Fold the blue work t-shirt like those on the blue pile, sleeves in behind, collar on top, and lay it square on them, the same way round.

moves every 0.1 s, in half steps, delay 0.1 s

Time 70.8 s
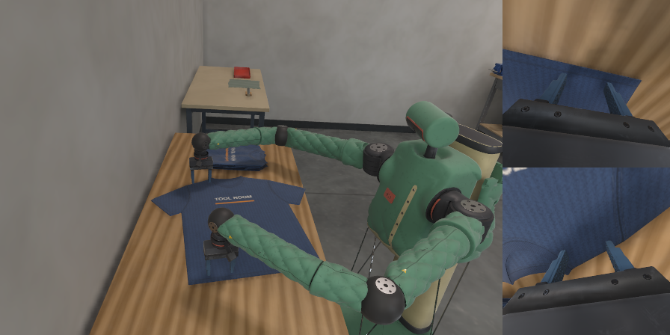C528 R452723620500600500403500477070e556682692 L487723471500600500403500477070e597672406

hold
L502498500
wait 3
R502498500
R502500500 L504500500
R502502500 L502504500
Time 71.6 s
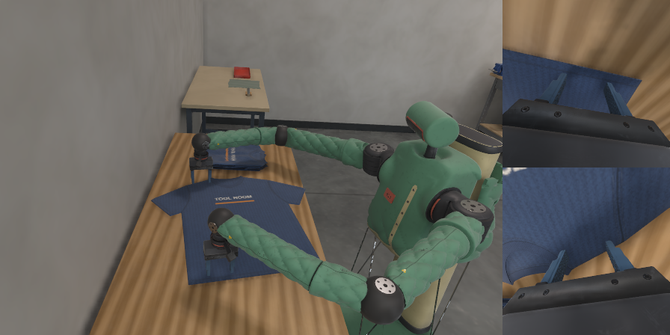C528 R452723620500600500403500477070e556682692 L487723471500600500403500477070e597672406

R504502498 L502504498
R504504498 L502504498
R502502500 L504502500
R502502500 L504502500
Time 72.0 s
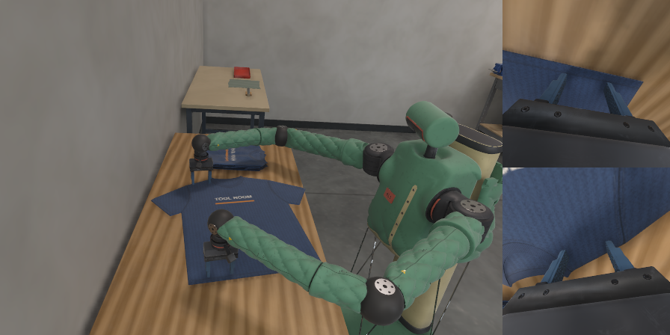C528 R452725620500600500403500477070e556682692 L487724471500600500403500477070e597673406

R502502500 L502502500
R504504500 L502504500
R502502500 L502504500
R502502498 L502502498
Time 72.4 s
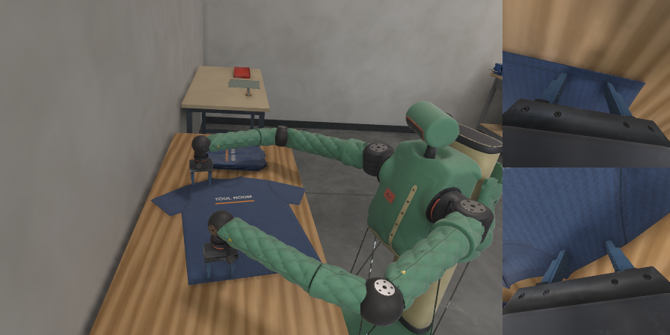C528 R452726621500600500403500477070e557683692 L487726471500600500403500477070e597674406

R502502498 L502502498
R502502500 L502504500
R502504500 L502504500
L502504500
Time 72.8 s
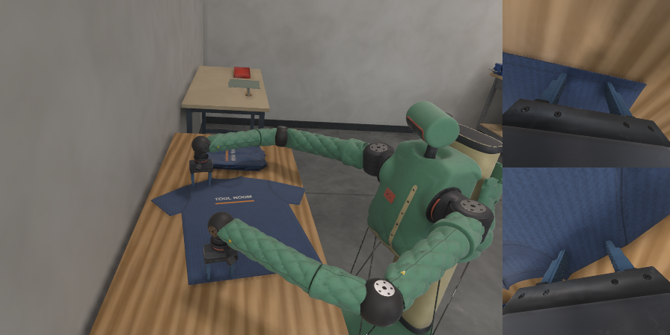C528 R452726620500600500403500477070e557683692 L487727471500600500403500477070e597674406

hold
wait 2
R502502500502500500490 L502504500500500500490
R502502500502500502490 L502504500500500500490
R502504498500500502490 L502502500500500500490
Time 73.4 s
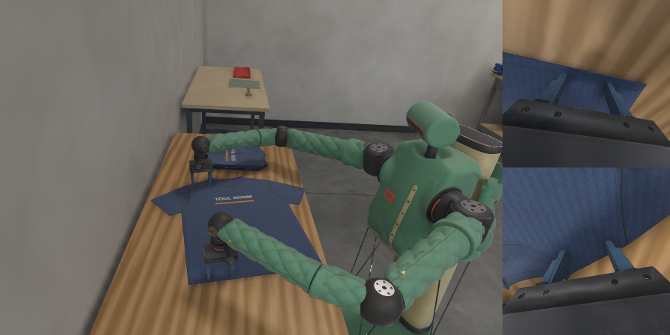C528 R452726620500600501403500477061e556683692 L487727471500600500403500477060e597674406

R502502500500500500490 L504502500500500500490
R502502500500500500490 L502502500500500500490
R504502500500500502490 L502502498502500500490
R504502500500500502490 L502504498500500500490
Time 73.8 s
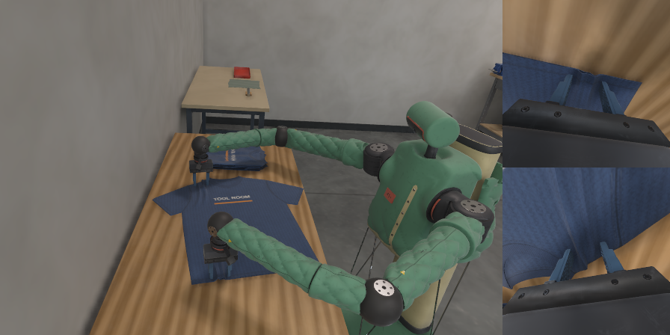C528 R452726620499600500403499477050e556683692 L487727471500600500403500477042e597674406

R502502500500500500490 L504502500500500502490
R502502500500500500490 L504502500500500500490
R502502498500500500490 L502502500500500500490
R502502500500500500490 L502502500500500500490
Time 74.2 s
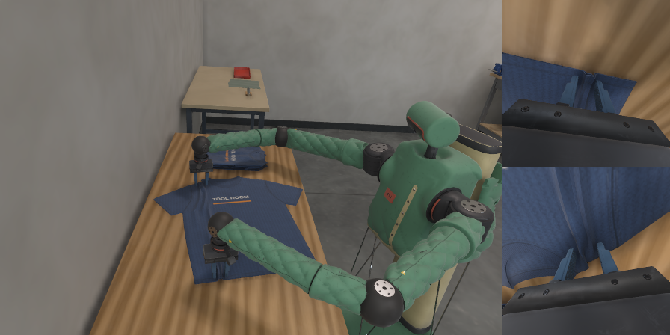C528 R452726620500600500403500477031e556683692 L487727471500600500403500477022e597674406

R502502500500500500490 L502504500500500500490
R502502500500500502490 L502502498500500500490
R502502500500500502490 L502502498500500500490
R502502500502500500490 L502504498500500500494
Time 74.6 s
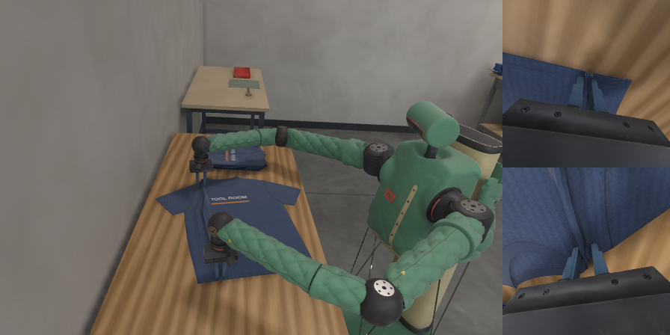C528 R452726621499600500403499477012e557683692 L487727471500600500403500477007e597674406

R502504500502500500491 L502502500500500500494
R502502498500500500494
R502502500500500500495 L504504500
hold
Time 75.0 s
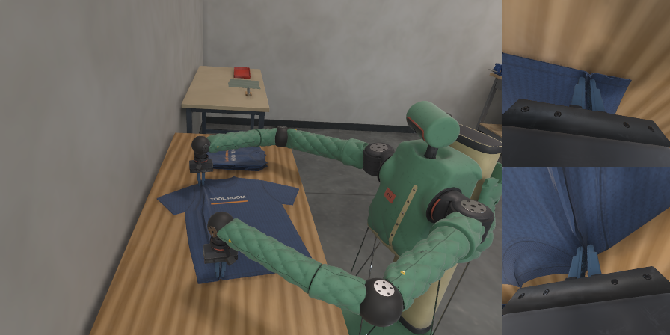C528 R452726620500600500403500477006e556683692 L487727471500600500403500477007e597674406

hold
L502502498
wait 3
L504504500
hold
hold
R504504500
L502502498
R502502500
hold
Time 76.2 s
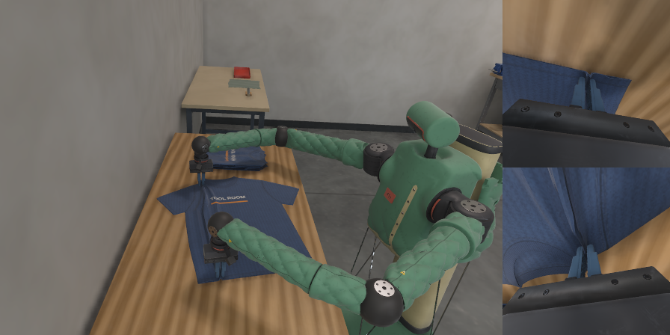C528 R452726620500600500403500477006e556683692 L487727471500600500403500477007e597675406

L504504500
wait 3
R502504500
hold
hold
R502502500 L502500498
R502496500e493500489 L502494500e491502511
R502486500e493490489 L504486500e493492511
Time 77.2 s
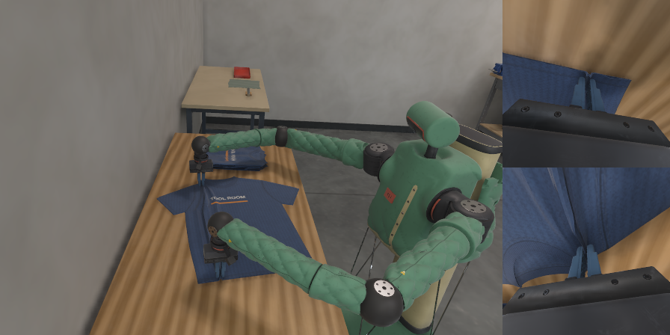C528 R452726620500600500403500477006e556683692 L487726471500600500403500477007e597674406

R504472500e493478489 L504472500e493480511
R504458500e491470487 L504460498e493470511
R504452500e491464487 L504454500e491466511
R502446500e488460485 L504446500e491462513
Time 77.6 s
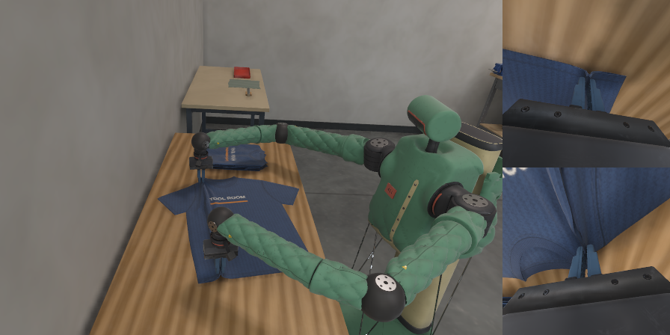C528 R452718620500600500403500477006e557676692 L487718471500600500403500477007e597667406

R502440500e488458485 L502442500e489458513
R502448498e488464485 L502448498e491462513
R502458498e488470485 L502458498e491470513
R502466500e490476485 L502466498e489478513
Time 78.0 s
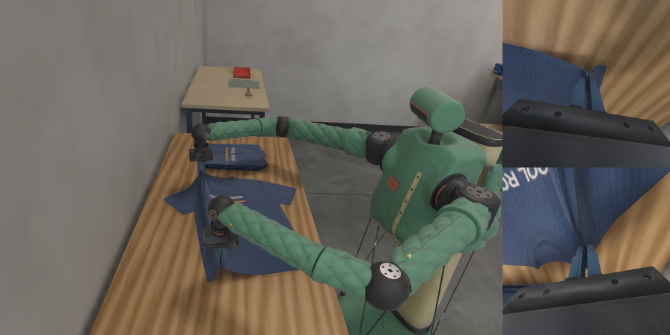C528 R452709620500600500403500477006e556666692 L487709471500600500403500477007e597657406

R504462500e491470487 L502464500e492474515
R504452500e491462487 L502452500e489464513
R504456500e488468485 L504458500e489470513
R502460500e488472485 L504462498e491472513
